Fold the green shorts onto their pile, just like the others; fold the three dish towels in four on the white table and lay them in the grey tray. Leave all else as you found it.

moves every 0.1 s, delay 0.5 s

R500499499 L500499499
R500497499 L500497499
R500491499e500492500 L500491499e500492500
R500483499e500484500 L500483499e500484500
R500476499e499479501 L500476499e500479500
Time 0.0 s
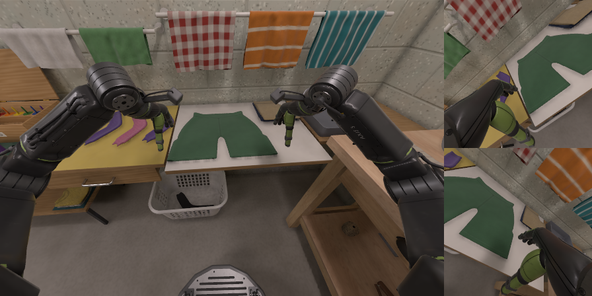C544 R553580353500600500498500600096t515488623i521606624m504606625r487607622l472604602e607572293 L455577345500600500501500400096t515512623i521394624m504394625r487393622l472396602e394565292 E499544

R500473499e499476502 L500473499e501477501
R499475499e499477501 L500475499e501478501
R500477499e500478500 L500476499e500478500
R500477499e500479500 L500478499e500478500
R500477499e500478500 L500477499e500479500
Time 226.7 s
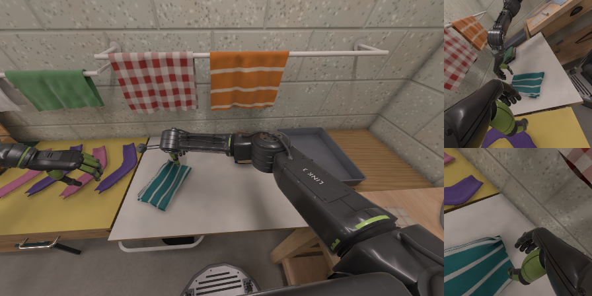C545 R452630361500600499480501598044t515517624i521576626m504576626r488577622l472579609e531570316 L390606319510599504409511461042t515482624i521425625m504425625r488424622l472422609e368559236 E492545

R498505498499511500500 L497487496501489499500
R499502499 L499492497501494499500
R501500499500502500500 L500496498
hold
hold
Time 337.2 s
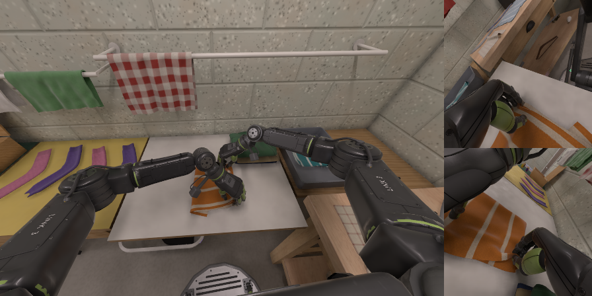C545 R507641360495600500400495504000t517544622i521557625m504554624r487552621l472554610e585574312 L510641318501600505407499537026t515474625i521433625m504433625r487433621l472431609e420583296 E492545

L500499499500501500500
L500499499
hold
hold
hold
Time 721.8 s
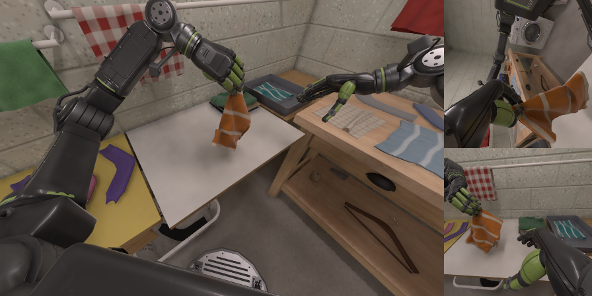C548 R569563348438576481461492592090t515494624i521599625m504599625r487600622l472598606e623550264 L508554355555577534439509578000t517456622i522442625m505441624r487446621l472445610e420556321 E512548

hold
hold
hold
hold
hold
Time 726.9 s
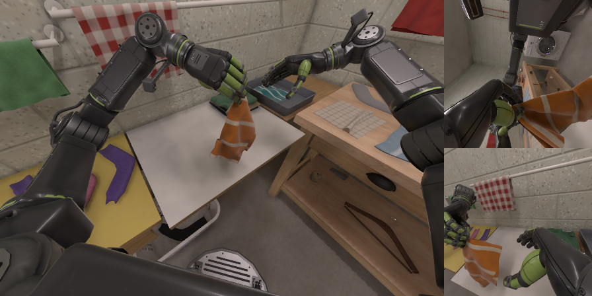C548 R544555362437567460440491579080t515499624i521594625m504595625r487595622l472596606e596546291 L510549338570568521450526583000t518456622i522441626m505441625r487447621l472445610e415563317 E512548

R506499496502503500500 L500498498515500510500
R505499496501503501500 L500499498515500510500
R504499496501503501500 L500499498514499510500
R505499496501503501500 L500499499514499510500e505483501
R505498496501503501500 L500499499514499510500
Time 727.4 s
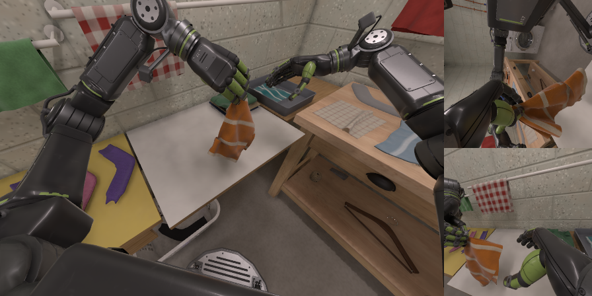C548 R546556361434566465444488582080t515499624i521594625m504595625r487595622l472596606e601548288 L509549339557572539447497585000t518456622i522441626m505441625r487447621l472445610e416555319 E512548

R505499496501503501500 L499499499514499510500
R504499496502503501500 L500499498513499509500
R504499497501503501500 L500499498511500508500
R503499497501502501500 L500500499510500507500
R502499497501502500500 L499500499509500506500
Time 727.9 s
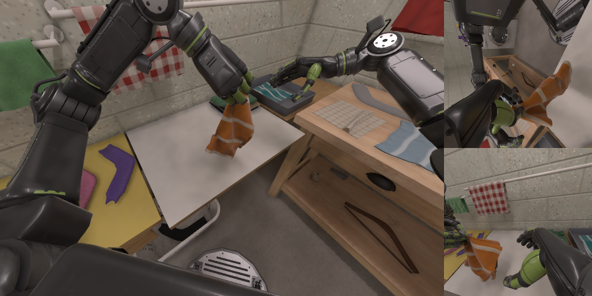C548 R549556360432566470449486585080t515499624i521594625m504595625r487595622l472596606e606549284 L509549339545569556449468580000t518456622i522441626m505441625r487447621l472445610e418547320 E512548

R501499498 L499499499505500504500
R500499499500500500500
L499499499
hold
hold
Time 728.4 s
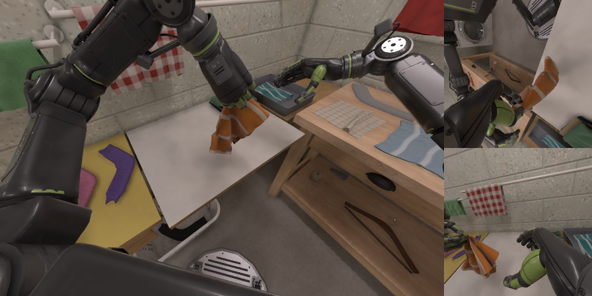C548 R551556359429566475454483587080t515499624i521594625m504595625r487595622l472596606e610551280 L509550340533560573456441568000t518456622i522441626m505441625r487447621l472445610e421541320 E512548

hold
hold
hold
L499499499
hold
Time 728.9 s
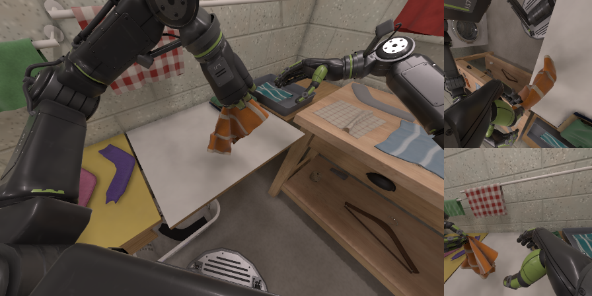C548 R552556359429566475454483587080t515499624i521594625m504595625r487595622l472596606e611551280 L509549340532559574458439567000t518456622i522441626m505441625r487447621l472445610e422539320 E512548

hold
hold
hold
hold
hold
hold
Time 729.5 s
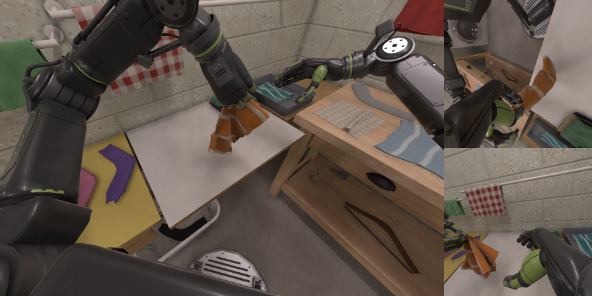C548 R552556359429566475454483587080t515499624i521594625m504595625r487595622l472596606e611551280 L508549340532559574458439567000t518456622i522441626m505441625r487447621l472445610e421539320 E512548

hold
hold
R494499497498500500500t500491499i500509500m500509500r500508500l500507497
R489500495496501501500t500488499m500512500r500511500l500509496
R486501493494501502500r500510500
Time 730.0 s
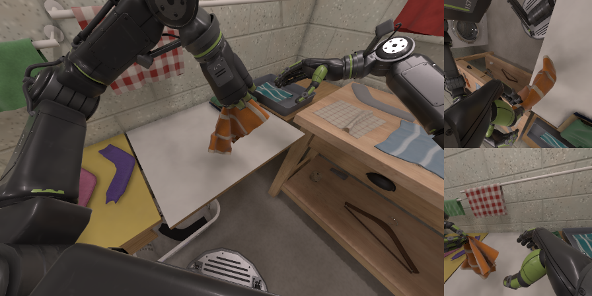C548 R552556359429566475454483587080t515499624i521594625m504595625r487595622l472596606e611551280 L508549340532559574458439567000t518456622i522441626m505441625r487447621l472445610e421539320 E512548

R486503493494501502500i500503499e500499500
R484503493494501501500m500501500
R484503492494501501500
R483504492495500502500
R483505492496500502500
R482506491497500501500
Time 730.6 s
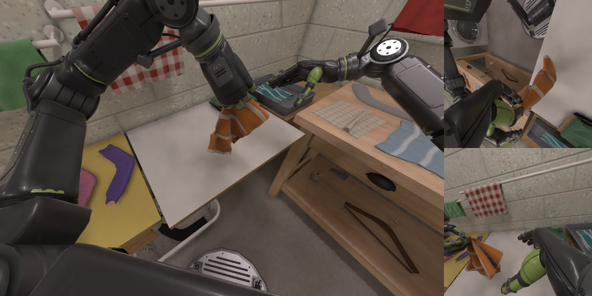C548 R547556357427563472455488589096t515488623i521603625m504606625r487606622l472604603e611551280 L508549340532559574458439567000t518456622i522441626m505441625r487447621l472445610e421539320 E512548

R483506491498501500500
R483506491
R484507492500500500500
R485509492
R486510493
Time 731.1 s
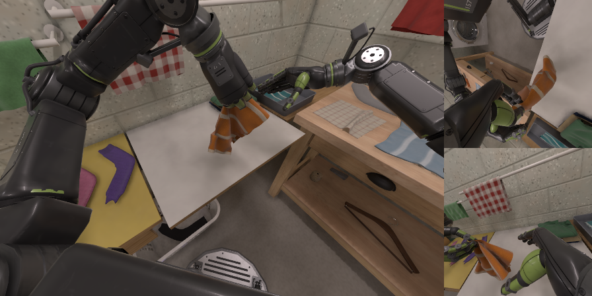C548 R539558354426558467456495590096t515488623i521604625m504607625r487607622l472604602e611552280 L509549340532559574458439567000t518456622i522441626m505441625r487447621l472445610e422539320 E512548

R487510493
R488509493
R489508494e500500500
R491507495
R495504496
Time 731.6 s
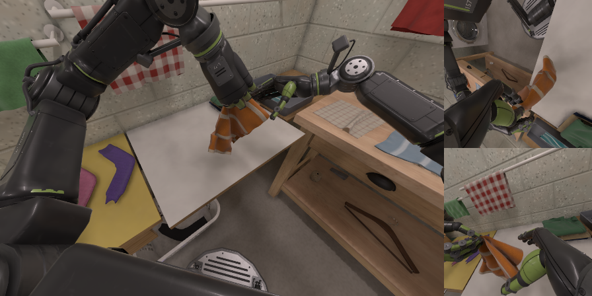C548 R531562350425557466457496590096t515488623i521604625m504607625r487607622l472604602e612554279 L509549340532559574458439567000t518456622i522441626m505441625r487447621l472445610e422539320 E512548

hold
hold
hold
hold
hold
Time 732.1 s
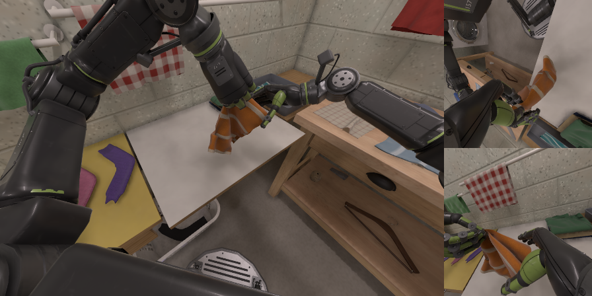C548 R524568347425557466457496590096t515488623i521604625m504607625r487607622l472604602e612555279 L509549340532559574458439567000t518456622i522441626m505441625r487447621l472445610e422539320 E512548

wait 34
Rt500507502i500495501m500495500r500495500l500496502
Ri500495501
Ri500497500m500495500r500496500
Rt500504501i500505499m499500500r500497500
Rt500510501i500503499m500499500
Rt500499500i500504499
Rt500505501i500502500m500497501
Rt500495499i500505498m500498500
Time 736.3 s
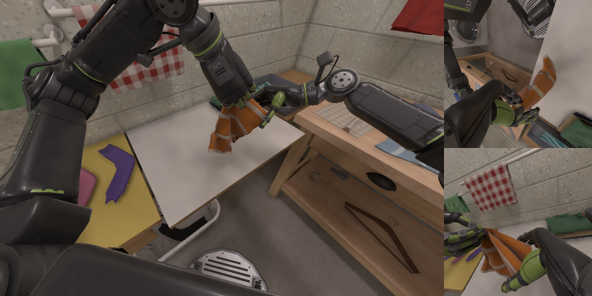C548 R524568347425557466457496590093t515492624i521597627m504603625r487603622l473599605e612555279 L509549340532559574458439567000t518456622i522441626m505441625r487447621l472445610e422539320 E512548

Rt500501500i500503499m500499500
Rt500508501i500498501m500497500
Rt500502499i500495500m500495500r500496500l499498501
Ri500496500
Rt500497499i500499499m500497500r500496500
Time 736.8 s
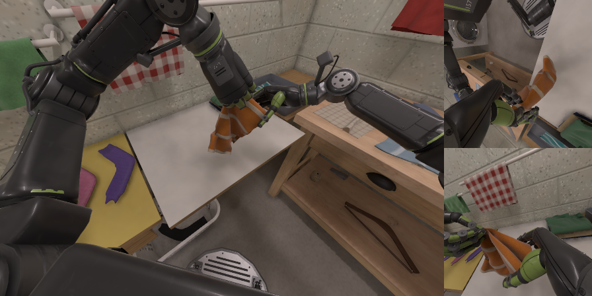C548 R524568347425557466457496590088t515497625i521599626m504601625r487600622l473597606e612555279 L509549340532559574458439567000t518456622i522441626m505441625r487447621l472445610e422539320 E512548

Rt500499499i500498499m500498500r500497500
Rt500505500i500499500r500495500l500498501
Rt500501500i500499500r500499500l500501500
Rt500504501i500497501m500498500r500494500l500497501
Rt500502500i500498500r500498500
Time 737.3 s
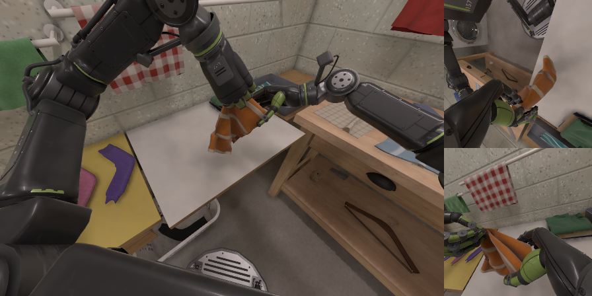C548 R524568347425557466457496590080t515501625i521596626m504595625r487597622l473595607e612555279 L509549340532559574458439567000t518456622i522441626m505441625r487447621l472445610e422539320 E512548

Rt500503500i500497500m500495500r500496500
hold
Rt500502500i500497500
Ri500497500
Ri500497500m500499500
Rt500505500m500497500
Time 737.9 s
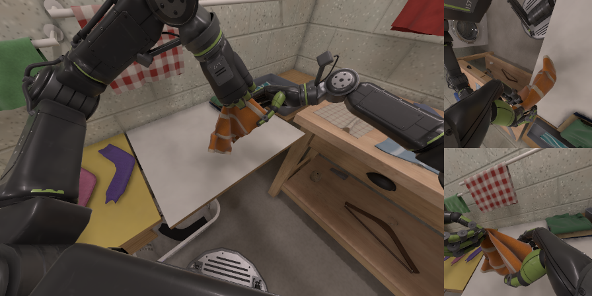C548 R524568347425557466457496590074t515504625i521593626m504592625r487590622l473589609e612555279 L509549340532559574458439567000t518456622i522441626m505441625r487447621l472445610e422539320 E512548

Rt500500499m500499500
Rt500504500i500498500m500499500
Rt500501500i500499500m500497500r500498500l499498500
Rt500504500i500496500m500495500r500495500
hold
Ri500496500r500496500l499502499
Ri501500500l499501498
Rt500510499i500496499m500497499
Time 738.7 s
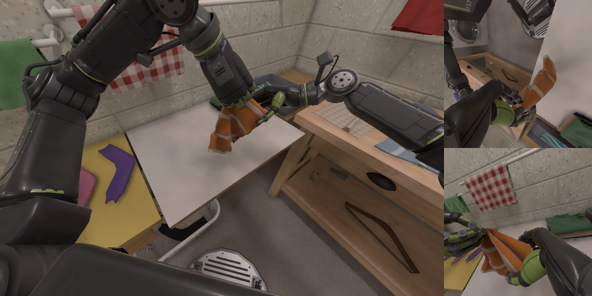C548 R524568347425557466457496590064t515508624i521588626m504586625r487588622l473588609e612555279 L509549340532559574458439567000t518456622i522441626m505441625r487447621l472445610e422539320 E512548

Rt501518498i500492499m500494499r500494500l500496498
Rt501523496i500488499m500492499r500493500l500495499
Rt501519496i500488499m500491499r500492500l500493500
Rt501514497i500489499m500491499r500492500l500492500
Rt501509498i500491499m500492499r500492500l500492500
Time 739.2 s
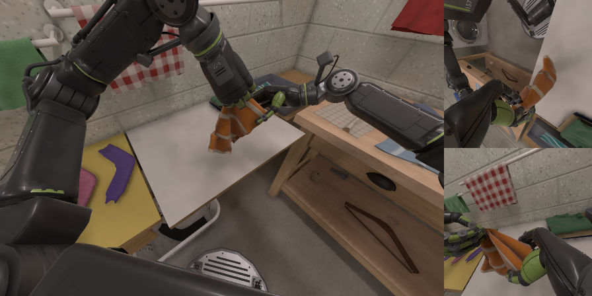C548 R524568347425557466457496590056t515512624i521583626m504582626r487583622l473584611e612555279 L509549340532559574458439567000t518456622i522441626m505441625r487447621l472445610e422539320 E512548

Rt500507499i500493499m500493500r500493500l500492500
Rt500506499i500494499m500494500r500493500l500493500
Rt500505499i500495499m500494500r500494500l500494500
Rt500505498i500495499m500495499r500495500l500495500
Rt500506498i500494499m500495499r500496500l500496500
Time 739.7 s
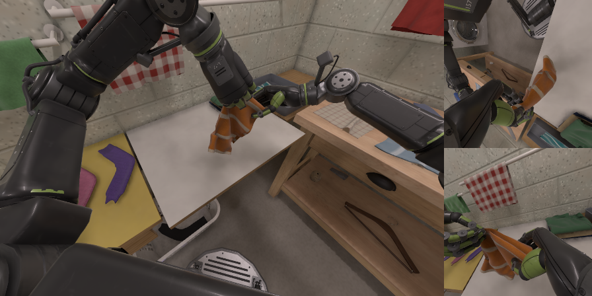C548 R524568347425557466457496590016t517538620i521568624m504570624r487573622l473575609e612555279 L509549340532559574458439567000t518456622i522441626m505441625r487447621l472445610e422539320 E512548

Rr500496500l500497500
Rt500507497i499493498m500495499l500497500
Rt500508497r500497500
Ri499492498m500495499l500498500
Rt500509497i500492498
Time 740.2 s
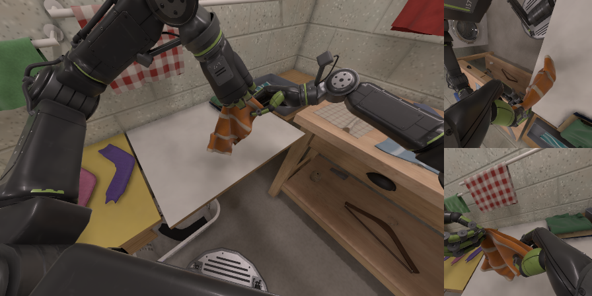C548 R524568347425557466457496590001t517545619i521561623m504561624r487563622l473564609e612555279 L509549340532559574458439567000t518456622i522441626m505441625r487447621l472445610e422539320 E512548

Ri500491497m500495498r500499500l500498500
Rt501510496i500491497m500494498r500498500
hold
Ri500490497l500499500
Rt501511496
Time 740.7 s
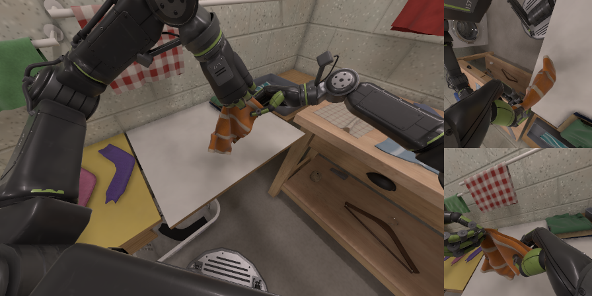C548 R524568347425557466457496590000t517545620i520561624m504559624r487558622l473560609e612555279 L509549340532559574458439567000t518456622i522441626m505441625r487447621l472445610e422539320 E512548

hold
Rm501494498r500499500l500499500
Rt500512495i499489496m501493497
Rl500499500
Rm500493497
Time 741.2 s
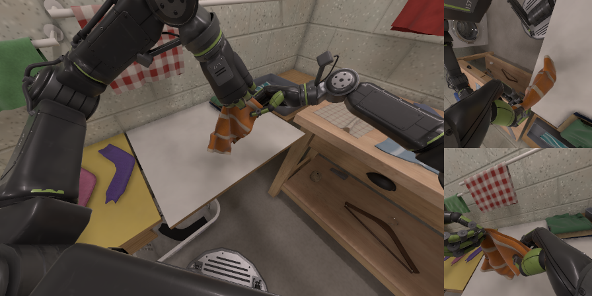C548 R524568347425557466457496590000t517544621i521560625m504559625r487556622l473558609e612555279 L509549340532559574458439567000t518456622i522441626m505441625r487447621l472445610e422539320 E512548

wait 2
R500497500501500497500 L498499498499500497500
R501494501502499495500t501512495 L497499498497501494500
R501492502503499493500 L497499498495503492500
R501493502504499492500 L497500499495503491500e486511496
R501492501504499492500 L497500499494503490500
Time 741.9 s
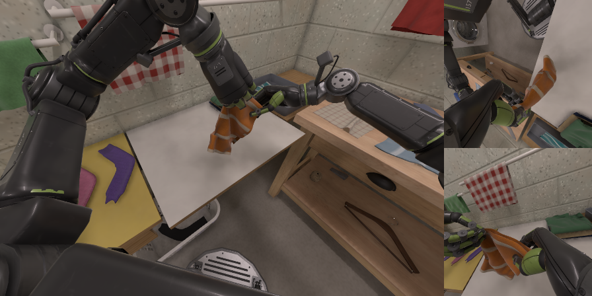C548 R524568347425557466457496590000t517545621i520561625m504559625r487555622l473557609e612555279 L509549340532559574458439567000t518456622i522441626m505441625r487447621l472445610e422539320 E512548

R501491501504499491500 L496500498494503489500
R501490501504498490500 L497501498494503488500
R501490501504498490500 L497501498495503488500
R501490501505498490500 L497501498494502488500
R500490501505498491500 L497501498494502487500
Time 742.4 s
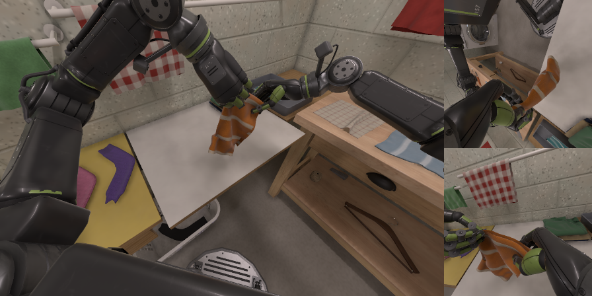C548 R525566348433567468455497589000t517545621i520561625m504559625r487555622l473557609e611550280 L508549339542559569453449572000t518456622i522441626m505441625r487447621l472445610e417543319 E512548

R500490501505498491500 L498501498495502487500
R500491501505498490500 L498501498496502487500
R499491500505498490500 L498502497496502488500
R499491500505498491500 L498502497496502488500
R500491500504498492500 L499502497496501489500
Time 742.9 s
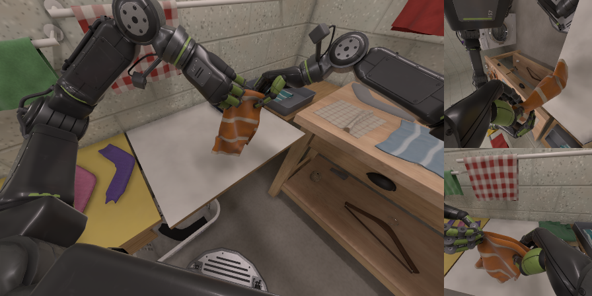C548 R526562349447580472452498587000t517545621i520561625m504559625r487555622l473557609e608542282 L507550339558556560448469579000t518456622i522441626m505441625r487447621l472445610e410552316 E512548

R500492500504498493500 L499502498496501489500
R500493499504498493500 L499501498497501490500
R500493499503498494500 L500501498498501492500
R500496499502499497500 L500500498499500495500
hold
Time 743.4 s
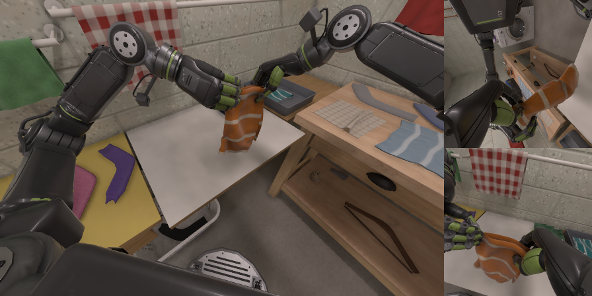C548 R527558350462590478448499586000t517545621i520561625m504559625r487555622l473557609e604535283 L506551338571545553445489583000t517456622i522441626m505441625r487447621l472445610e403563311 E512548

hold
hold
hold
hold
L502499498
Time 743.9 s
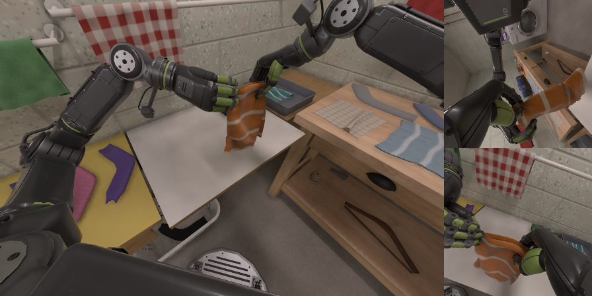C548 R527555351471594481446500584000t517545621i520561625m504559625r487555622l473557609e602531284 L506551337578537551445500583000t517456622i522441626m505441625r487447621l472445610e400570307 E512548

hold
hold
hold
hold
hold
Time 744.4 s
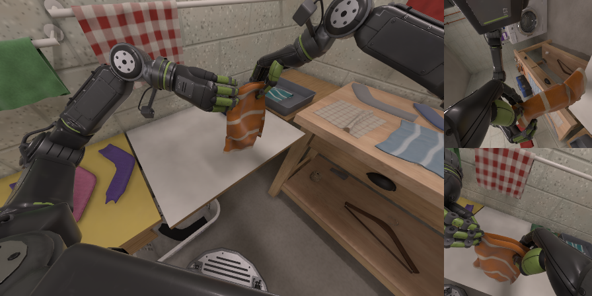C548 R527556351471594481446500584000t517545621i520561625m504559625r487555622l473557609e602531284 L506551337577537551445500583000t517456622i522441626m505441625r487447621l472445610e400570307 E512548

hold
R500498499
R500495499e499493500 L500496499e499494500
R500488498e499486500 L500489499e499487500
R501480498e499481500 L500480499e501481501
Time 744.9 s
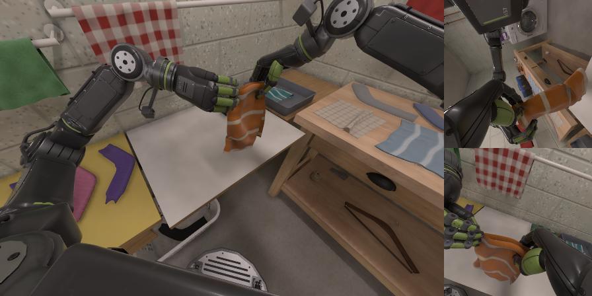C548 R527556351471594481446500584000t517545621i520561625m504559625r487555622l473557609e602531284 L506551337578537551445500584000t517456622i522441626m505441625r487447621l472445610e400570308 E512548

R501475498e498480501 L501474499e503478503
R501477499e498481502 L501476499e503479502
R500478499e499480502 L501478498e501480501
R500478499e499479501 L501478498e501479500
R500477498e499479501 L500478499e501479501
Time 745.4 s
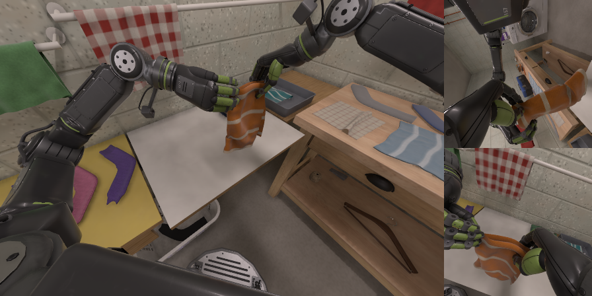C548 R527555351471594482446500584000t517545621i520561625m504559625r487555622l473557609e602531284 L506551337578537551445500584000t517456622i522441626m505441625r487447621l472445610e400570307 E512548

R500479498e499480501 L500480499e501480500
R500482498e500481501 L500483498e500481499
R501489499e501486501 L501488498e499486499
hold
hold
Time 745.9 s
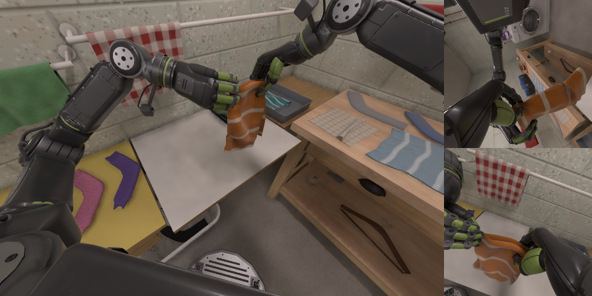C548 R527554351471594481446500584000t517545621i520561625m504559625r487555622l473557609e601531284 L506550337577537551445500584000t517456622i522441626m505441625r487447621l472445610e400570308 E512548

hold
hold
hold
B500500501
B500496506
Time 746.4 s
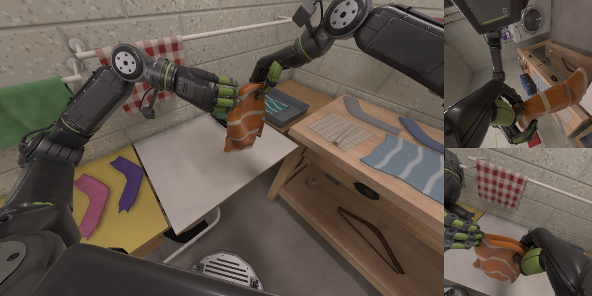C548 R527556351471594481446500584000t517545621i520561625m504559625r487555622l473557609e602530284 L506552337578537551445500584000t517456622i522441626m505441625r487447621l472445610e400569307 E512548

B501490516
B502482528
B503474540
B503468550
B504463559
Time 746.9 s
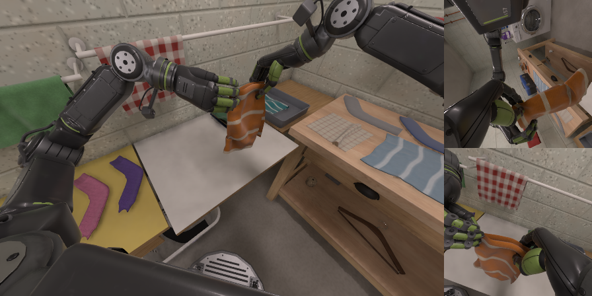C548 R527556351471594481446500584000t517545621i520561625m504559625r487555622l473557609e602530283 L506551337578537551445500584000t517456622i522441626m505441625r487447621l472445610e400569307 E512548

B505458565
B506454572
B507452576
B508450579
B507450578
